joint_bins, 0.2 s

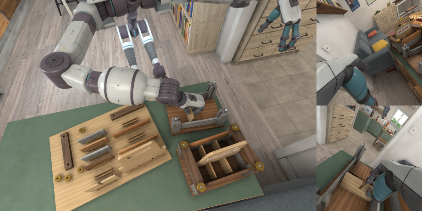R joints 127 29 -94 90 103 -51 -21, 789 74 835, 1 0 -100, 22 97 0, 0, tips 21 47 152, 33 66 154, 9 67 155. L joints 83 72 -13 110 72 -94 24, 680 499 1046, 0 1 -100, -100 -1 0, 119, tips 21 14 152, 30 -130 154, 6 -130 154. Torso joints 277. Camera 1088 -155 1523, -49 11 -86, 34 94 -7

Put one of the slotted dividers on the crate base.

123 134 132 132 128 136 124 0 129 128 127 128 128 128 128 129 128 128 128 128 128 128 128 128 255 128 128 128 128 128 128 128 128 128 128
